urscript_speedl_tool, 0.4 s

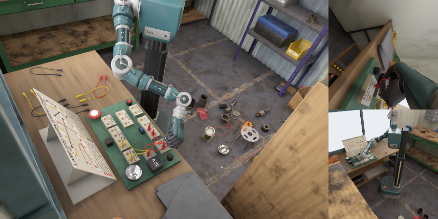R 141 941 627, -60 73 -33, 48 0 -88, 0, tips 18 40 107, 20 49 107, 7 45 65, -10 42 57, -21 41 52. Base. Camera 1791, 10 74 67, 99 -14 0

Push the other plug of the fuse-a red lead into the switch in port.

speedl(in_tool([-0.004, -0.007, 0.007, -0.01, -0.03, -0.02]), a=5)
rq_move(241)
set_thumb([-0.002, -0.035, 0.006])
set_index([-0.007, 0.047, 0.009])
set_middle([0.000, -0.005, 0.021])
set_ring([0.000, -0.003, 0.012])
set_little([-0.002, 0.000, 0.006])
set_base([0.000, 0.000, 0.000])
